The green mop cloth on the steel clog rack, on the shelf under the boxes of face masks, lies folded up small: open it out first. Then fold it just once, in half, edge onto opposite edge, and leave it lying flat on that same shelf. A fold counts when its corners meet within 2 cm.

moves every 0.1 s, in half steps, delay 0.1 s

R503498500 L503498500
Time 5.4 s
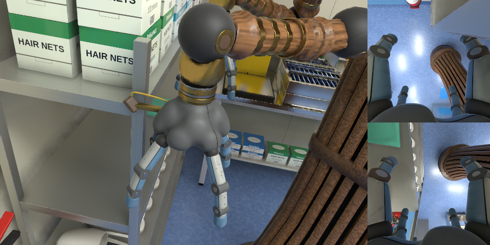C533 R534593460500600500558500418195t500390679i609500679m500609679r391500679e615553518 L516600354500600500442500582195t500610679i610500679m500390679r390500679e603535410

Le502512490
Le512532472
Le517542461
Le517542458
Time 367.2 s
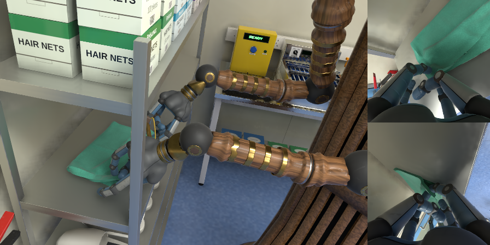C533 R491650462435570470543500409000t500534622i512499679m500554679r495500674e641603488 L472649405427566519526500597018t500466622i502500672m500428679r486500681e628607380

Ri483501490
hold
hold
hold
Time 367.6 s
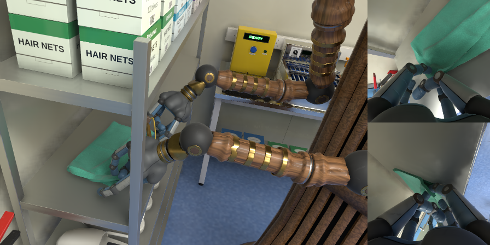C533 R491650462436571470543500410001t500534622i511499679m500554679r494500674e641604488 L473649405427566519526500597018t500466622i502500672m500428679r486500681e628607380

hold
hold
R501498498501500496500
R500498497503500492500
R498498496505500489500
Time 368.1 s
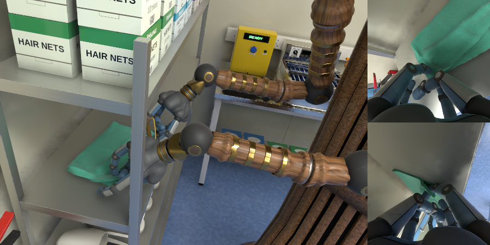C533 R491650461437572470543500410000t500534622i512499679m500554679r494500674e640604488 L473649405427566519526500597018t500466622i502500672m500428679r486500681e628607380

R500498497508500486500
R500498497506500487500
R501500498504500491500
hold
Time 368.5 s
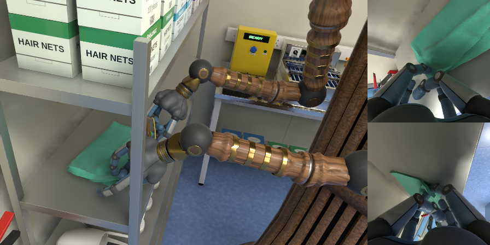C533 R491651461445579474543500410001t500534622i511499679m500554679r494500674e633607486 L472649405427566519526500597018t500466622i502500672m500428679r486500681e628607380

hold
hold
L502498497
L500498493500498500500
L500498490500496500500
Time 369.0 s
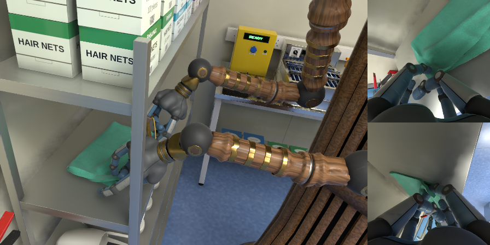C533 R491651461445580474543500410000t500534622i511500679m500554679r494500674e632607486 L472649405427566519526500597018t500466622i502500672m500428679r486500681e628607380

L500498490500496500500
L499498492500496500500
L500498490500496500500
L500500490500494500500
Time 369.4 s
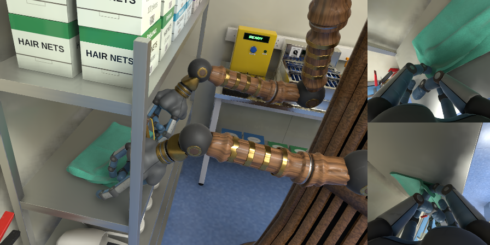C533 R491651461445580474543500410001t500534622i511500679m500554679r494500674e632607486 L472649403427566517523500597018t500466622i502500672m500428679r486500681e627607380

L498500489
L499498492500496500500r505500497
hold
L501498498
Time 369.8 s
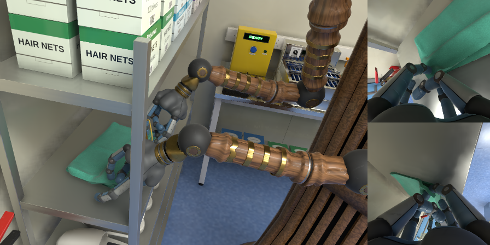C533 R491651461445580474543500410000t500534622i511500679m500554679r494500674e632607486 L471649401426566515519500598018t500466622i502500672m500428679r486500681e627607380

Lr506500497
Lr510499495
Lr514499492
Lr516499491
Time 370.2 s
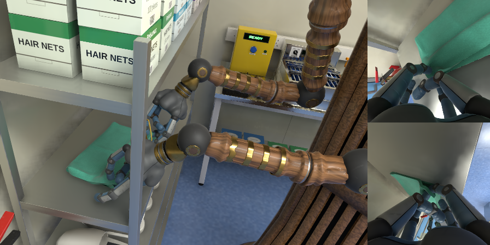C533 R491651461445580474543500410000t500534622i511500679m500554679r494500674e632607486 L471649401426566514519500598018t500466622i501500671m500428679r486500681e627607380

L503496500r514499492
L503492500r508500496
L503486500r505500497
L504482498r505500498
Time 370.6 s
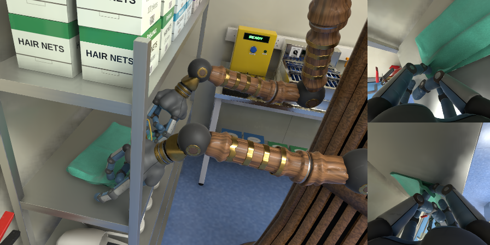C533 R491651461445580474543500410000t500534622i511500679m500554679r494500674e632607486 L471649401426566514519500598018t500466622i501500671m500428679r486500681e627607380

L502480497r505500498
L503482495r505500498
L505486496
L506492499
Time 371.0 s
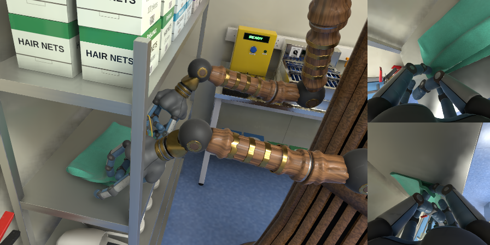C533 R491651461445580474543500410000t500534622i511500679m500554679r494500674e632607486 L471645400426566514519500598018t500466622i501500671m500428679r485500681e627607380

hold
hold
hold
hold
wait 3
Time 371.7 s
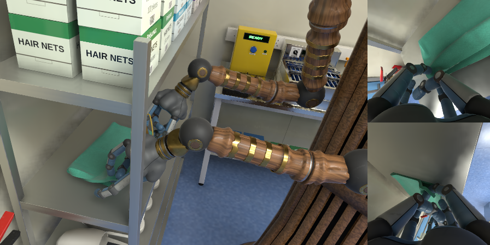C533 R491651461445580474543500410000t500534622i511500679m500554679r494500674e632607486 L471644400426566514519500598018t500466622i501500671m500428679r485500681e627607380

hold
hold
hold
hold
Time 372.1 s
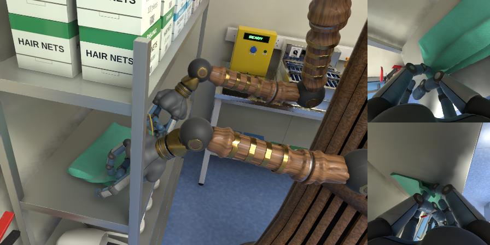C533 R491651461445580474543500410000t500534622i511500679m500554679r494500674e632607486 L471644400426566514519500598018t500466622i501500671m500428679r485500681e627607380

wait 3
L503500502
L505502503
L508506506
L508512506
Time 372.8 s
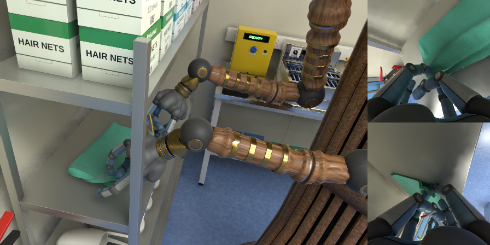C533 R491651461445580474543500410000t500534622i511500679m500554679r494500674e632607486 L472645401426566514519500598018t500466622i501500671m500428679r485500681e627607380

L507514505e501498508
L507514505500500497500
L504510501
L502504494
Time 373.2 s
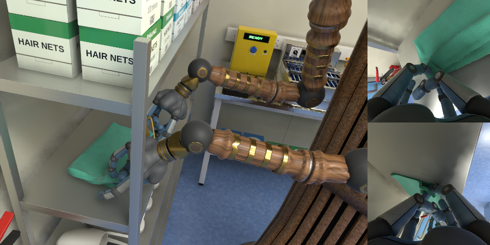C533 R491651461445580474543500410000t500534622i511500679m500554679r494500674e632607486 L472649402427567514519500598018t500466622i501500671m500428679r486500681e628607381

L503500492
L502498494
L502498497
hold
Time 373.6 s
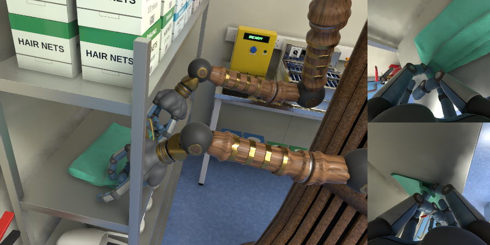C533 R491651461445580474543500410000t500534622i511500679m500554679r494500674e633607486 L472649400427567514519500598018t500466622i501500671m500428679r486500681e628607381

hold
hold
Li508500502r493500501
hold
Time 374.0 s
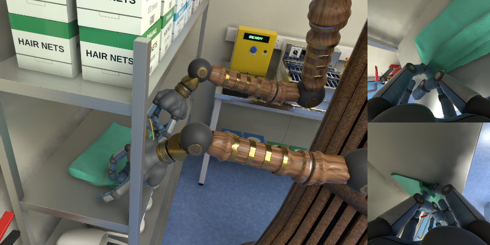C533 R491651461445580474543500410001t500534622i511500679m500554679r494500674e633607486 L472649400427567514519500598018t500466622i501500671m500428679r486500681e628607381

Li508500501r494500500
Li508500501r498500499
Li508500501r496500499
Li508500501r494500500
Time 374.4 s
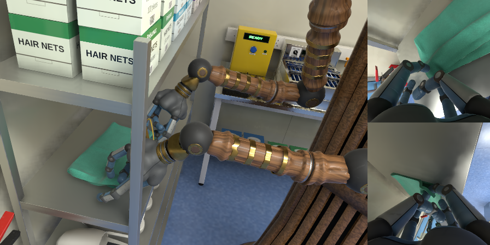C533 R491651461445580474543500410000t500534622i511500679m500554679r494500674e632607486 L472649400427567514519500598018t500466622i512500673m500428679r484500679e628607381

Li509500501r493500500
Li510500501r492500501
Li511500503r491500503
Li512500503r491500505
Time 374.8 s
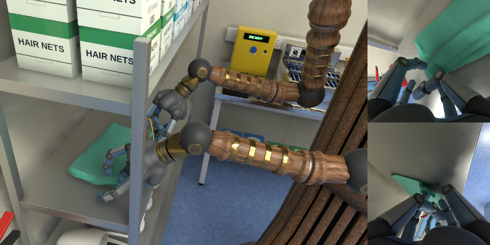C533 R491651461445580474543500410001t500534622i511500679m500554679r494500674e632607486 L472648400427567514519500598018t500466622i523500674m500428679r483500677e627607381

Li513500504r496500504
Li513500502r500501502
Li513500502r502501501
Li511500502r501500502
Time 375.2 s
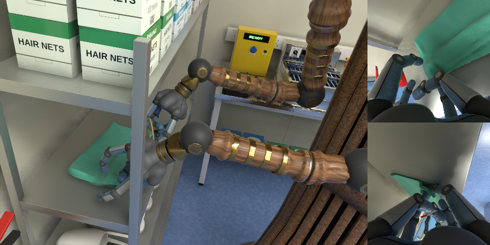C533 R491651461445580474543500410000t500534622i511500679m500554679r494500674e632607486 L472649400427567514519500598018t500466622i537500678m500428679r484500679e627607381

hold
L503496500i504500501r498499502
L503492500r497499500
L506492499r498500499
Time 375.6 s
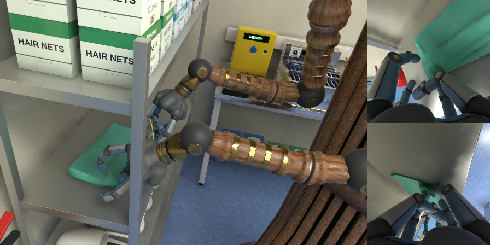C533 R491651461445580474543500410001t500534622i511500679m500554679r494500674e632607486 L472648400427567514519500598018t500466622i544500679m500428679r483500681e628607381

L508494499
L514496498r500500499
L519498497
L522498496
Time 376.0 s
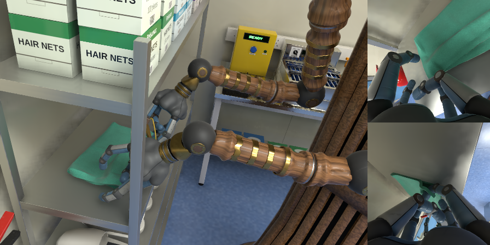C533 R491651461445580474543500410000t500534622i511500679m500554679r494500674e632607486 L475648400427567514519500598018t500466622i545500679m500428679r483500679e630608380

L525498496
L528496495
L528496498
L530494502
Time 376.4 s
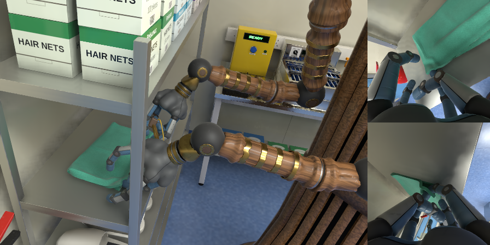C533 R491651461445580474543500410000t500534622i511500679m500554679r494500674e632607486 L480648399427567514519500598018t500466622i545500679m500428679r483500679e635611377

L531490505499502502500
L529480511499502504500
L526472516501502506500
L518474513
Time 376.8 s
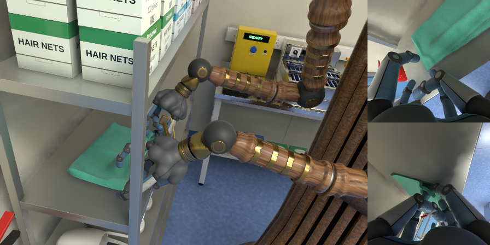C533 R491651461445580474543500410000t500534622i511500679m500554679r494500674e632607486 L486644401426565515520501598018t500466622i545500679m500428679r483500679e639612374

L513482509502502501500
L507490505
hold
hold
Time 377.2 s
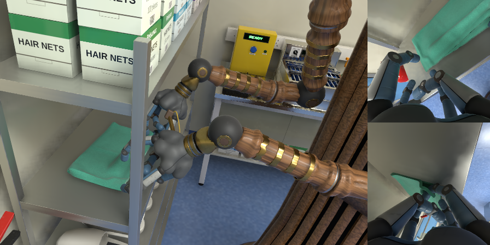C533 R491651461445580474543500410000t500534622i511500679m500554679r494500674e632607486 L488641403425565516521500598018t500466622i545500679m500428679r483500679e641613373

hold
R503496500
R503494500500498503500
R503492500499494504500
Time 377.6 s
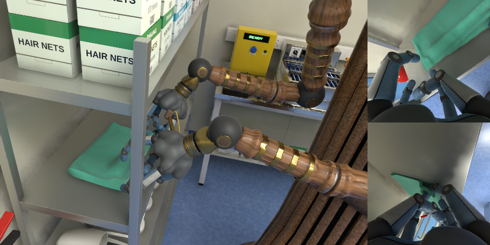C533 R491650461445579474543500410001t500534622i511500679m500554679r494500674e633607487 L487641403425565516521500598018t500466622i545500679m500428679r483500679e641613373

R504490501497494505500
R507492500495492507500
R512494501497490505500
R515496503497490505500
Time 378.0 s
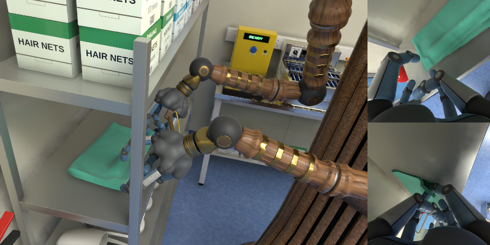C533 R492649461444577469549500413000t500534622i511500679m500554679r494500674e635606489 L488641403425565516521500598018t500466622i545500679m500428679r483500679e641613373

R514498505498490506500e513492509
R514500505499490504500
R512500504498492503500
R509500504499494502500
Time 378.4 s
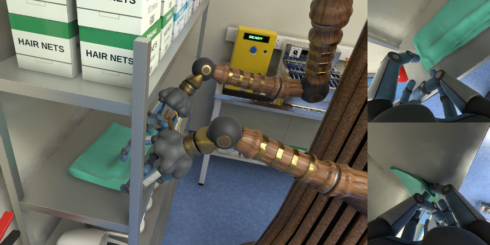C533 R494649462444575464555500416001t500534622i511500679m500554679r494500674e637604492 L488641403425565516521500598018t500466622i545500679m500428679r483500679e641613373

R506500502499496502500
R504500501
hold
hold
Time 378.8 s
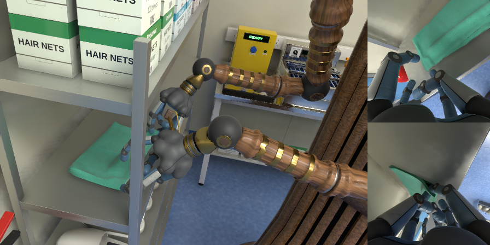C533 R495649462444574462556500417000t500534622i511500679m500554679r494500674e638603492 L487641403425565516521500598018t500466622i545500679m500428679r483500679e641613373

hold
hold
hold
hold
hold
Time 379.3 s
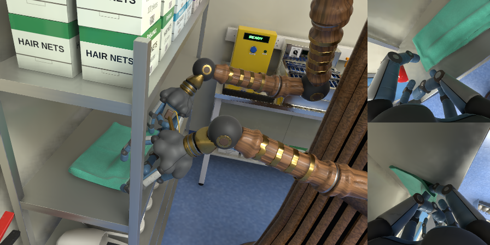C533 R495649462444574462556500417000t500534622i511500679m500554679r494500674e638603492 L487641403425565516521500598018t500466622i545500679m500428679r483500679e641613373

hold
hold
hold
hold
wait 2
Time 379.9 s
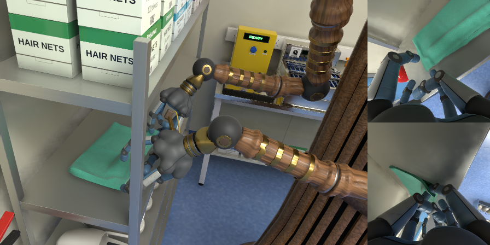C533 R495649462444574462556500417000t500534622i511500679m500554679r494500674e638603492 L487641403425565516521500598018t500466622i545500679m500428679r483500679e641613373

hold
hold
hold
hold
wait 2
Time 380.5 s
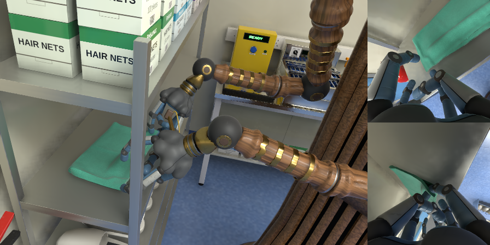C533 R495649462444574462556500417000t500534622i511500679m500554679r494500674e638603492 L487641403425565516521500598018t500466622i545500679m500428679r483500679e641613373

hold
hold
hold
hold
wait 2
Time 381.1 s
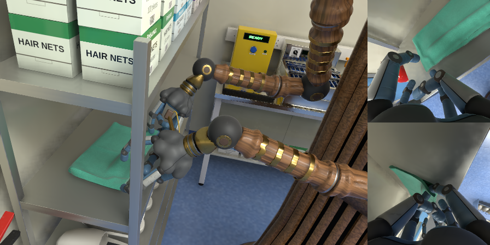C533 R495649462444574462556500417001t500534622i511500679m500554679r494500674e638603492 L487641403425565516521500598018t500466622i545500679m500428679r483500679e641613373

hold
hold
hold
hold
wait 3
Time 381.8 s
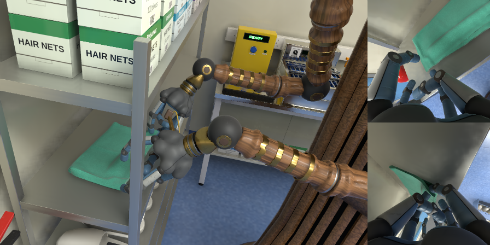C533 R495649462444574462556500417000t500534622i511500679m500554679r494500674e638603492 L487641403425565516521500598018t500466622i545500679m500428679r483500679e641613373

hold
hold
hold
hold
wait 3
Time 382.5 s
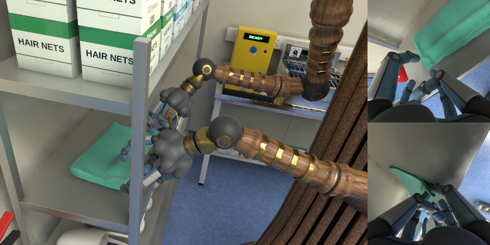C533 R495649462444574462556500417000t500534622i511500679m500554679r494500674e638603492 L487641403425565516521500598018t500466622i545500679m500428679r483500679e641613373

hold
hold
hold
hold
hold
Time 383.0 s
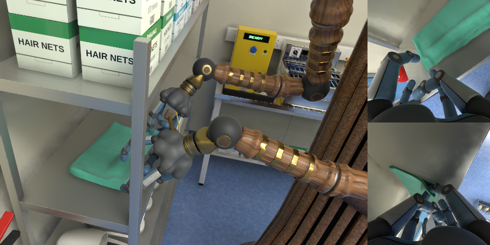C533 R495649462444574462556500417001t500534622i511500679m500554679r494500674e638603492 L487641403425565516521500598018t500466622i545500679m500428679r483500679e641613373

hold
hold
hold
hold
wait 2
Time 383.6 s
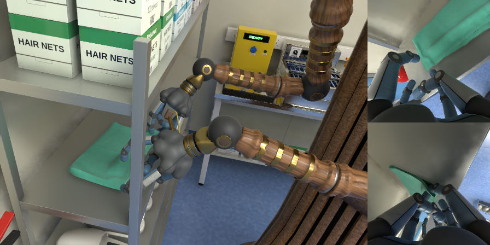C533 R495649462444574462556500417000t500534622i511500679m500554679r494500674e638603492 L487641403425565516521500598018t500466622i545500679m500428679r483500679e641613373

hold
hold
hold
hold
hold
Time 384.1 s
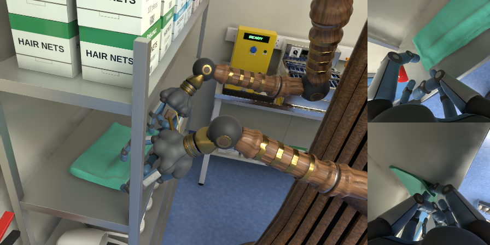C533 R495649462444574462556500417000t500534622i511500679m500554679r494500674e638603492 L487641403425565516521500598018t500466622i545500679m500428679r483500679e641613373

hold
hold
hold
hold
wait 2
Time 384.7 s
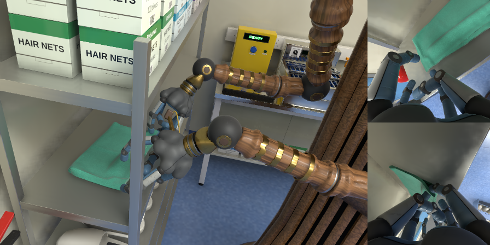C533 R495649462444574462556500417001t500534622i511500679m500554679r494500674e638603492 L487641403425565516521500598018t500466622i545500679m500428679r483500679e641613373

hold
hold
hold
hold
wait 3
